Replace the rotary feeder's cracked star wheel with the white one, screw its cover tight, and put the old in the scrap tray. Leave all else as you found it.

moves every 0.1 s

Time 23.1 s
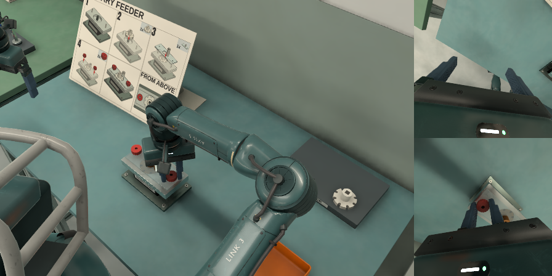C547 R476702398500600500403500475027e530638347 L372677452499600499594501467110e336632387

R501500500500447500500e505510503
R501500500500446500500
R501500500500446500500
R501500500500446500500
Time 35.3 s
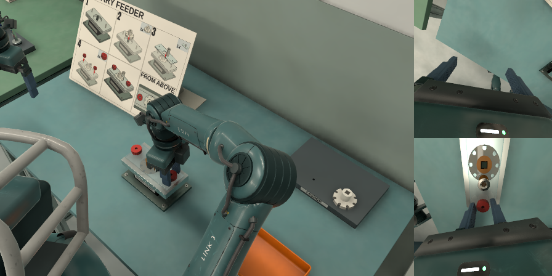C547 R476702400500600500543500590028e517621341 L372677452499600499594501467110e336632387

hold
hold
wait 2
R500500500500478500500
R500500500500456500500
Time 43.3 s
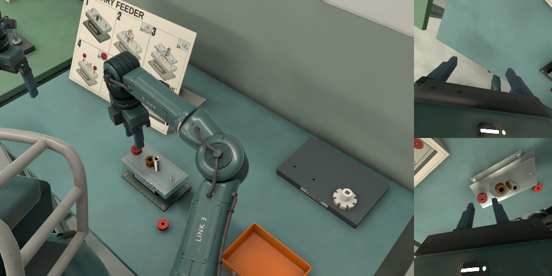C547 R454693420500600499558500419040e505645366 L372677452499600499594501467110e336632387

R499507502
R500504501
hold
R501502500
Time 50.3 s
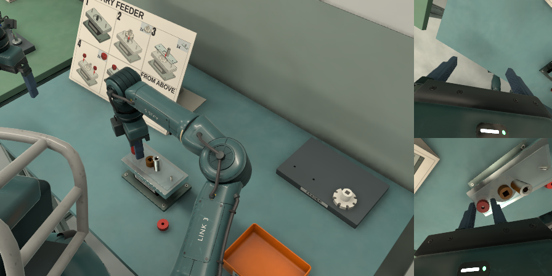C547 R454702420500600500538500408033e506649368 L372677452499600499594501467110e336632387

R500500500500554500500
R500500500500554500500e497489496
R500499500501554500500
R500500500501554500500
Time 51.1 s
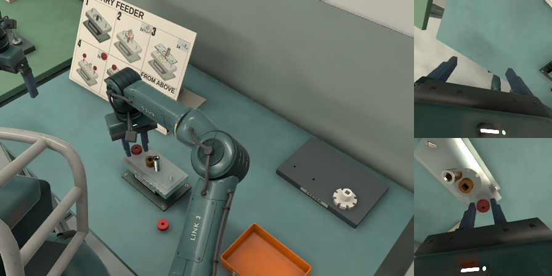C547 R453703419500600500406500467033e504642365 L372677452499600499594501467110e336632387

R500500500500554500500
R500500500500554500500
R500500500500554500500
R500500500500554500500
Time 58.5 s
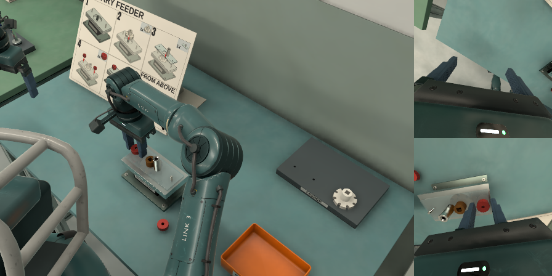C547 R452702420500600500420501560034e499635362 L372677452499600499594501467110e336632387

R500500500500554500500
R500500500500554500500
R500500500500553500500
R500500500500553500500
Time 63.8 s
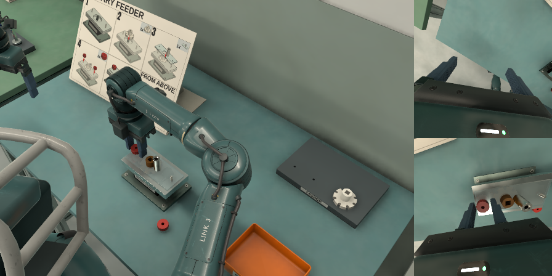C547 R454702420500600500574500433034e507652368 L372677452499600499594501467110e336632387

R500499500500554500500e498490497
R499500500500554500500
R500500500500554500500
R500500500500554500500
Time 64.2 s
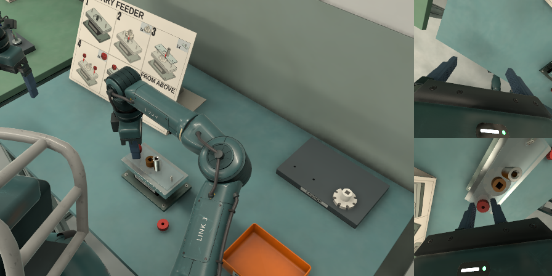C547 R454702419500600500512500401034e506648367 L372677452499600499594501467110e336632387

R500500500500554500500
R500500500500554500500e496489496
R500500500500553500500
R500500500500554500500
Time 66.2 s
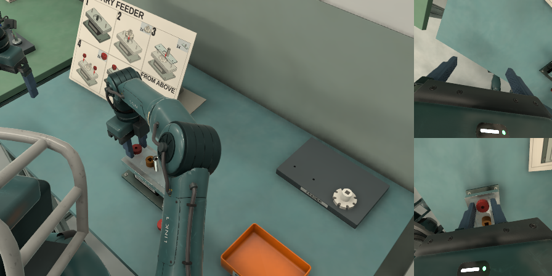C547 R453702422500600500562500579034e491627358 L372677452499600499594501467110e336632387

hold
R500500500500500500487
hold
hold
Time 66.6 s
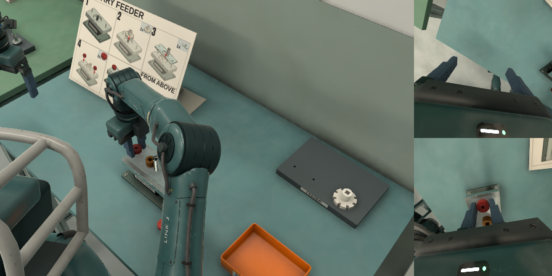C547 R453702421500600500563500578027e490627358 L372677452499600499594501467110e336632387

hold
hold
hold
R500500500500477500500
R500500500500454500500
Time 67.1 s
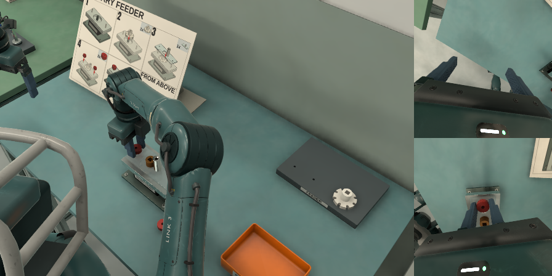C547 R453702421500600500552500585027e491628358 L372677452499600499594501467110e336632387

R500500500500446500500
R500500500500447500500
R500500500500446500500
R500500500500446500500
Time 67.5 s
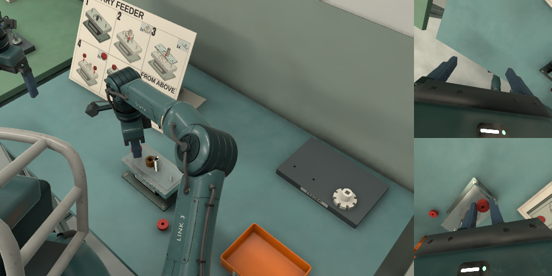C547 R452702421500600500465500594027e497632361 L372677452499600499594501467110e336632387

R500500500500446500500e507509504
R500500500500446500500
R500500500500446500500
R500500500500447500500
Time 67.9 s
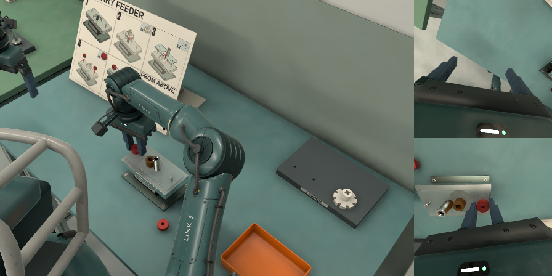C547 R452702420500600500408500538027e501637363 L372677452499600499594501467110e336632387

R500500500500446500500
R500500500500446500500
R500500500500447500500
R501500500500446500500e505507503
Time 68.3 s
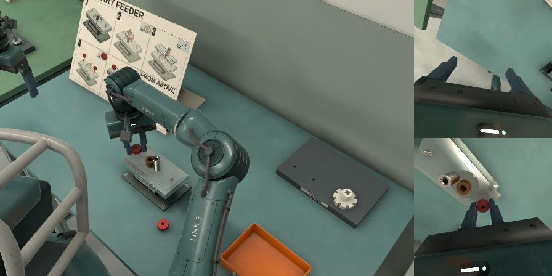C547 R453702419500600500409500459027e504642365 L372677452499600499594501467110e336632387

R501500500500446500500
R501500500500446500500
R501500500500446500500
R500500500500446500500
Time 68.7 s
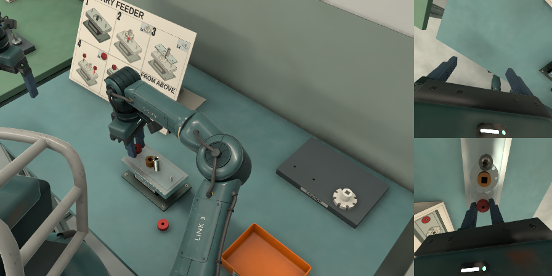C547 R454702419500600500467500406027e506646366 L372677452499600499594501467110e336632387

R500500500500447500500
R500500500500446500500
R501500500500445500500e502506502
R500500500500446500500
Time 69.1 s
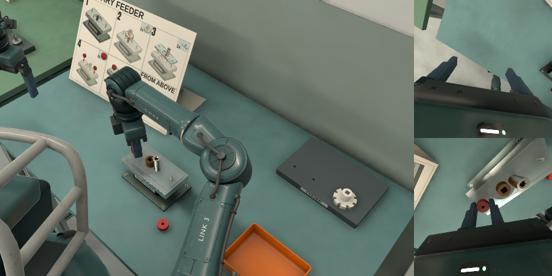C547 R454702420500600500546500411027e507649368 L372677452499600499594501467110e336632387

R500500500500447500500
R500500500500446500500
R500500500500445500500
R500500500500446500500
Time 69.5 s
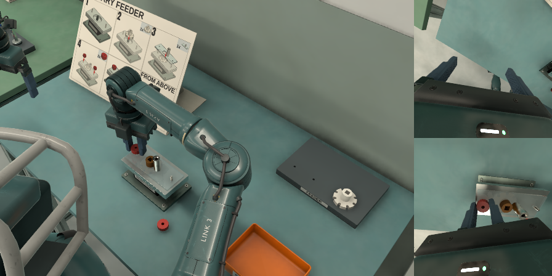C547 R454702421500600500596500472027e507653369 L372677452499600499594501467110e336632387

R500500500500447500500
R500500500500449500515
R500500500500468500507
R500500500500489500500
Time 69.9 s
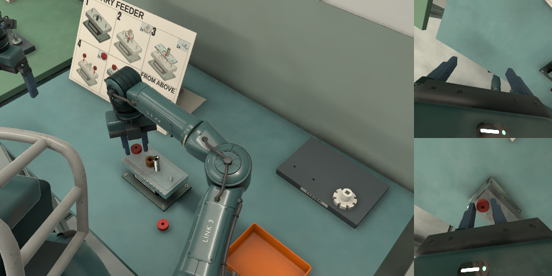C547 R454702421500600500595500530034e508656369 L372677452499600499594501467110e336632387

Re499496499
R500500500500504500500
R500500500500523500500
R500500500500543500500
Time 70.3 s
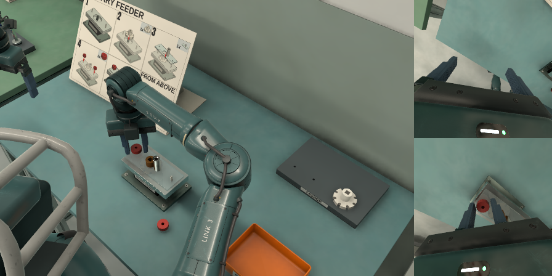C547 R454702421500600500599500517034e508654369 L372677452499600499594501467110e336632387

R500500500500552500500
R500500500500553500500
R500500500500554500500
R500500500500554500500e498491497
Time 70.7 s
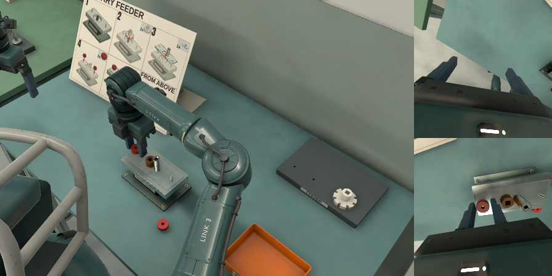C547 R454702420500600500575500433034e507652368 L372677452499600499594501467110e336632387

R500499500500553500500
R500500499500554500500
R500500500500553500500
R500500500500553500500
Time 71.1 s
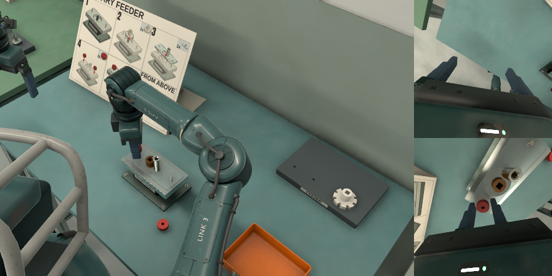C547 R454702419500600500513500401034e506648367 L372677452499600499594501467110e336632387

R500500500500553500500e497490497
R499500500500554500500
R500500500500553500500
R500500500500553500500
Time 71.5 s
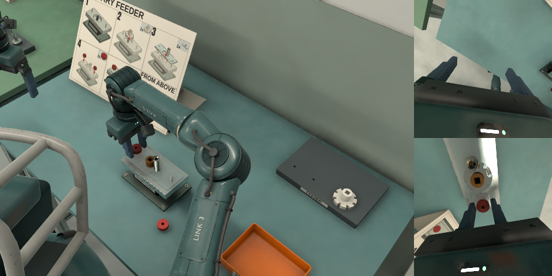C547 R453702419500600500438500422034e505645366 L372677452499600499594501467110e336632387

R500500500500554500500
R500500500501554500500e495488495
R500500500500554500500
R500499500500553500500
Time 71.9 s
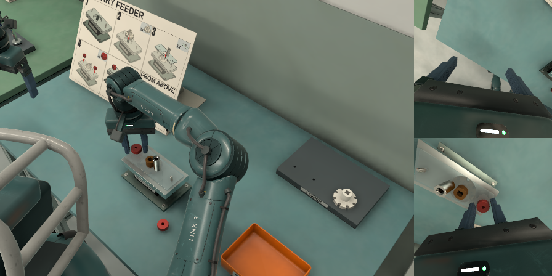C547 R452702419500600500400500492034e503640364 L372677452499600499594501467110e336632387

R500500500500553500500
R500500500500554500500
R500500500500554500500
R500500500500553500500e490487494
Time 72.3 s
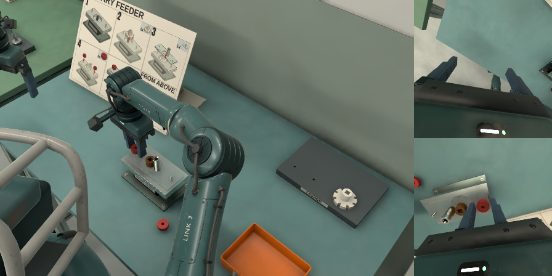C547 R452702420500600500432500573034e500636363 L372677452499600499594501467110e336632387

R500500500500553500500
R500499500500553499500
R500500500499553500500
R500500500500550500500
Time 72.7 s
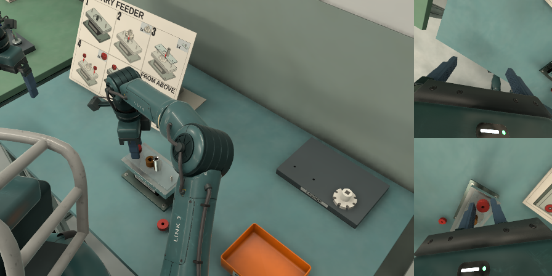C547 R452702421500600499505501600034e496631360 L372677452499600499594501467110e336632387

R500500500500531500500
R500499500500512500500
R500500500
R500500500500500500487
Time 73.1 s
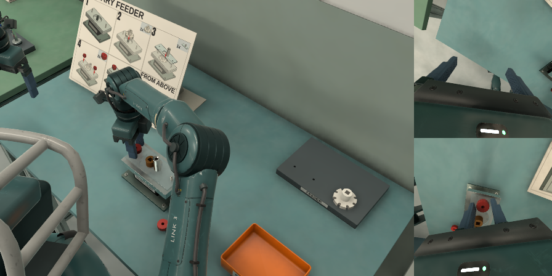C547 R452702421500600500524500597034e494630359 L372677452499600499594501467110e336632387

hold
hold
hold
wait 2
R500500500500477500500
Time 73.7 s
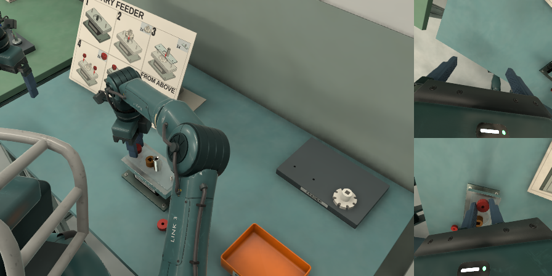C547 R452702421500600500524500597027e494630359 L372677452499600499594501467110e336632387

R500500500500454500500
R500500500500446500500
R500500500500446500500
R500500500500446500500e508509505
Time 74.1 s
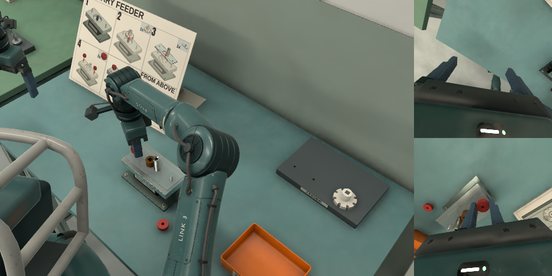C547 R452702421500600500451500587027e499634362 L372677452499600499594501467110e336632387

R500500500500447500500
R500500500500446500500
R500500499500445500500
R500500499500445500500
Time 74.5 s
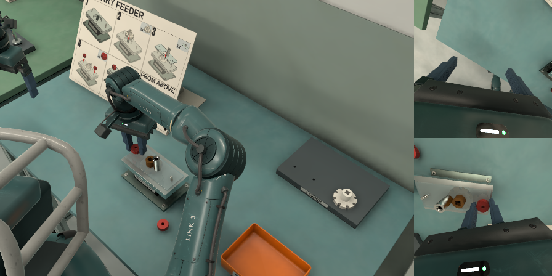C547 R452702420500600500403500525027e502639364 L372677452499600499594501467110e336632387

R500500499500446500500
R500500499499446500500e504508503
R500500499499445500500
R500500499500446500500
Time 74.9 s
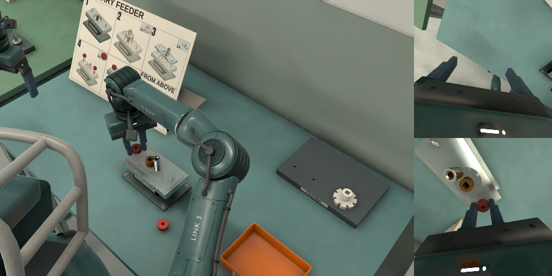C547 R453702419500600500416500446027e504643365 L372677452499600499594501467110e336632387

R501500499500446500500
R501500499500446500500
R501500500500446500500
R500500500500445500500
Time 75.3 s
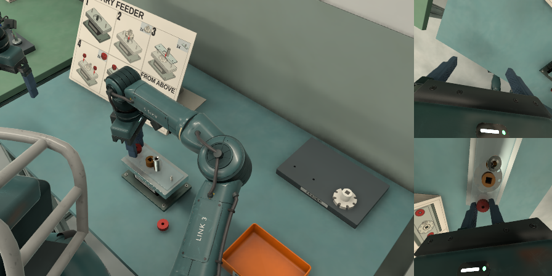C547 R454702419500600500482500402027e506647367 L372677452499600499594501467110e336632387

R501500500500446500500e502506502
R501500500500446500500
R501500500500446500500
R501500500500446500500
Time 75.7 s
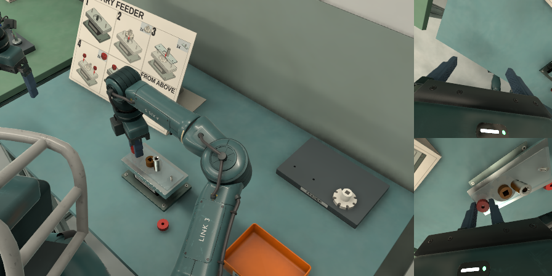C547 R454702420500600500559500419027e507651368 L372677452499600499594501467110e336632387

R501500500500445500500
R501500500500445500500
R500500500500446500500
R500500500500446500500e500503501
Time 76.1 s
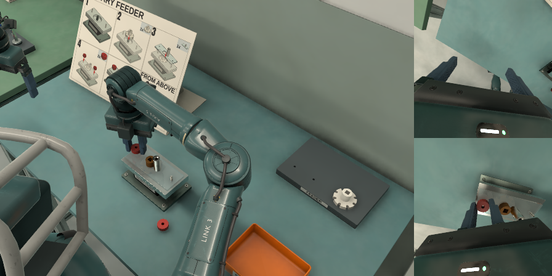C547 R454702421500600500597500478027e508654369 L372677452499600499594501467110e336632387

R500500500500449500500
R500498500500468500500
R500497500500488500500
hold
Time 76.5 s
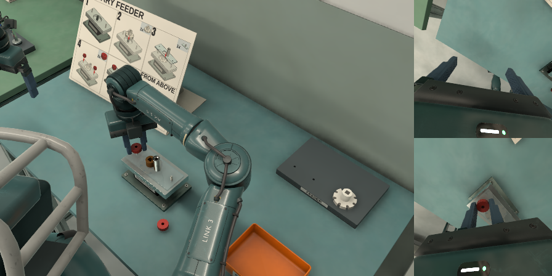C547 R454701421500600500593501536027e508655369 L372677452499600499594501467110e336632387

hold
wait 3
R500496500
R500491500500501500500
R499485500500503500500
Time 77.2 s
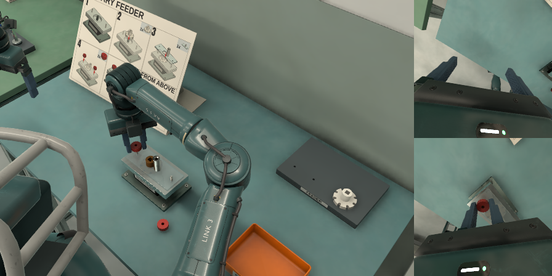C547 R454699421500600500593500536027e507654369 L372677452499600499594501467110e336632387

R495482499500506500500
R480487495500510500500
R464496491500514500500
R455502490500516500500
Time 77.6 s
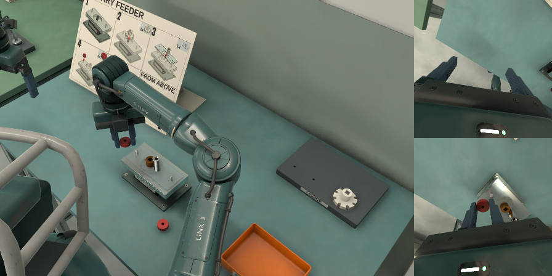C547 R445694419500600500598500522027e501651370 L372677452499600499594501467110e336632387

R456507490500517500500
R465520492500517500500
R475534494500517500500
R487542496500516500500
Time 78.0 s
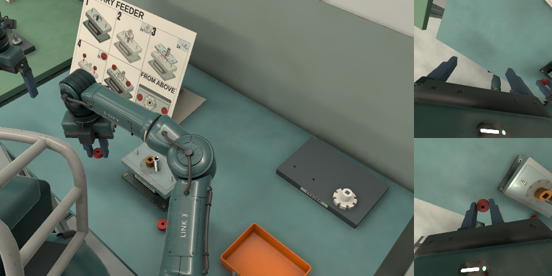C547 R430702416500600499600500496027e490653372 L372677452499600499594501467110e336632387

R496542499500515501500
R500534500500511501500
R501525500500508500500
R501516500
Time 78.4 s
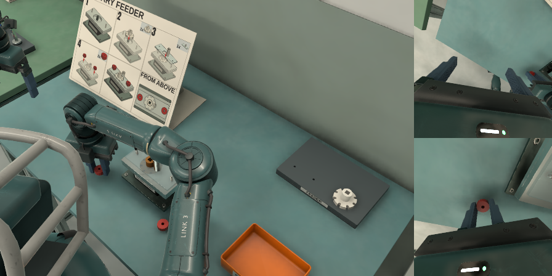C547 R429717415500600499598500478027e491660374 L372677452499600499594501467110e336632387

R501510500
R500505500
R500502500500500500514
R500502500500500500511
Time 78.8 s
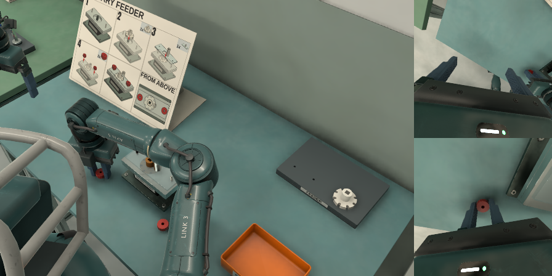C547 R429720415500600500597500477027e492661374 L372677452499600499594501467110e336632387

hold
hold
hold
hold
R500493500
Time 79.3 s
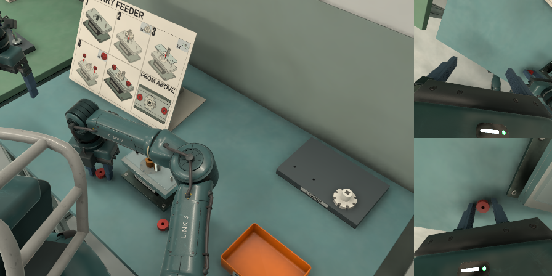C547 R429720415500600500597500477038e492661374 L372677452499600499594501467110e336632387

R500484500500501500500
R500470500500504500503e498481495
R500459500500507500500
R500450500500510500500
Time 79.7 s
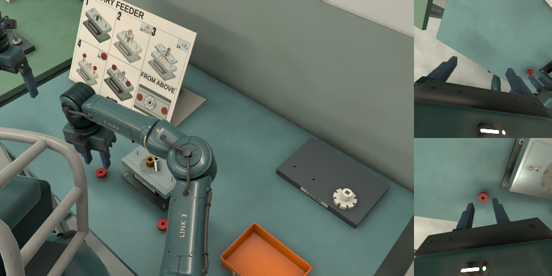C547 R429706415500600500595500470041e491654373 L372677452499600499594501467110e336632387

R502446500500511500495
R511448498500511500500
R522455496500511500500
R538472494500512500505
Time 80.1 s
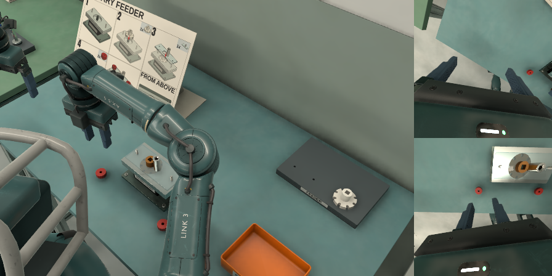C547 R436685414499600500589501454041e492644369 L372677452499600499594501467110e336632387

R549489492499511500500
R554497492499511500500
R553500491500511499500
R549505491500510499500e541500482
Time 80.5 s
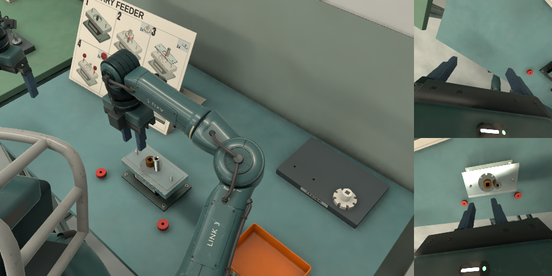C547 R457683410500600500581501441036e512643362 L372677452499600499594501467110e336632387

R541509492499508500500
R524510495499505500500
R509510498
R502508500
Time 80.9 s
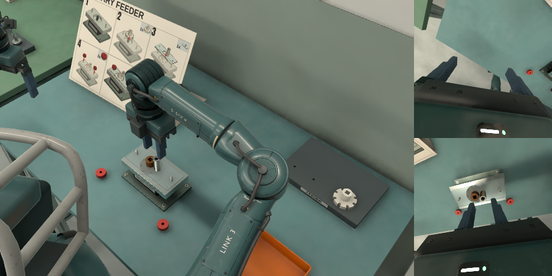C547 R468688407500600500576500435036e522644358 L372677452499600499594501467110e336632387

R501505500
R500503500
hold
hold
R500500500
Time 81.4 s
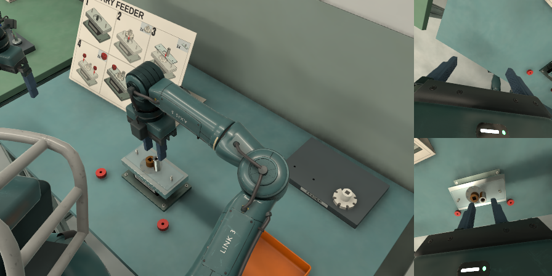C547 R468689407500600500576500435036e522645358 L372677452499600499594501467110e336632387

hold
hold
R501505500500500500503
R501510500
R500516501500500500495
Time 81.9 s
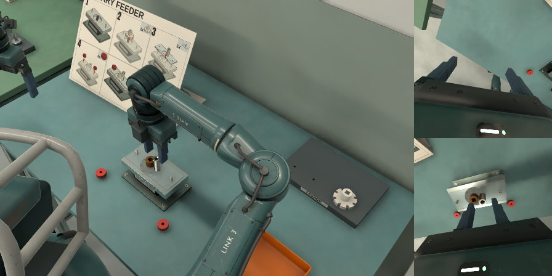C547 R469692408500600500576500435038e523646358 L372677452499600499594501467110e336632387

R500518500
R500517500
R500512500
R500507500
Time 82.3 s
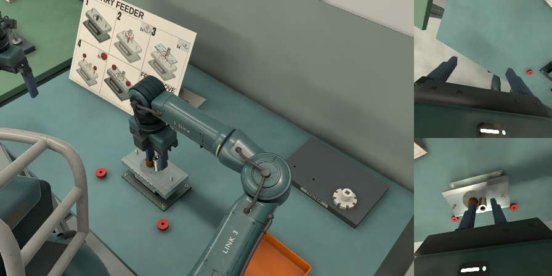C547 R469698408500600500576500435034e524649359 L372677452499600499594501467110e336632387

hold
hold
R500499500500500500475
hold
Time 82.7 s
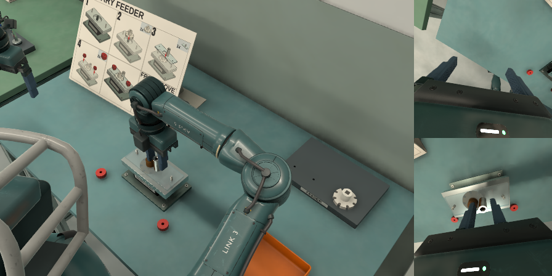C547 R469699408500600500576500435032e524650359 L372677452499600499594501467110e336632387

hold
hold
hold
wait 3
R500496500
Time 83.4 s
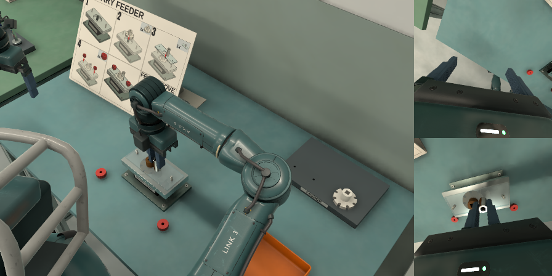C547 R469698408500600500576500435017e524649359 L372677452499600499594501467110e336632387

R500491500
R500485500
R499481498
R491477491
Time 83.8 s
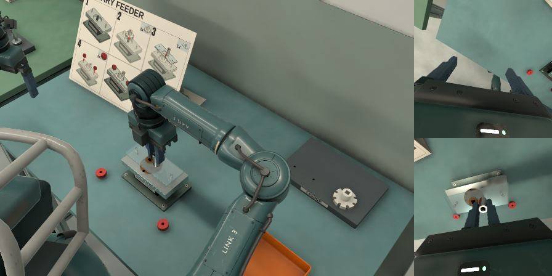C547 R469694408500600500576500435017e523647358 L372677452499600499594501467110e336632387

R482477482
R472486472e491485497
R466499466e490488499
R469517469e493497503
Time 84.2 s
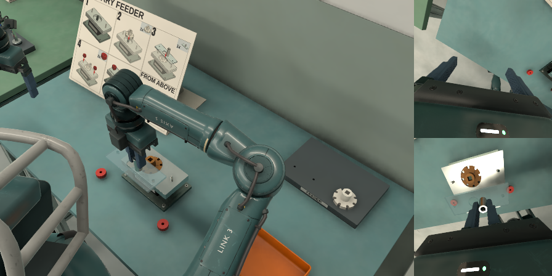C547 R457687396500600500576500435017e519641358 L372677452499600499594501467110e336632387

R477533477
R488545488
R497549496
R500540500
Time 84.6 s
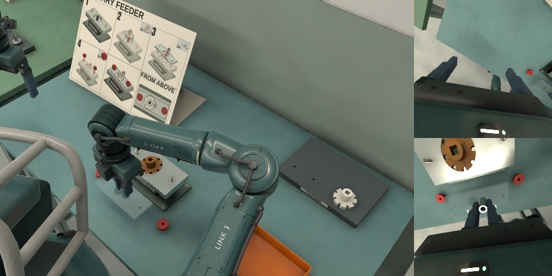C547 R451705390500600500576500435017e519647361 L372677452499600499594501467110e336632387

R500528500
R500519500
R500512500
hold
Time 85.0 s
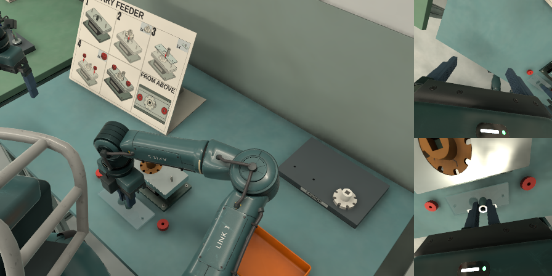C547 R451714390500600500576500435017e520652363 L372677452499600499594501467110e336632387

R500501500500500500517
hold
R500501500
hold
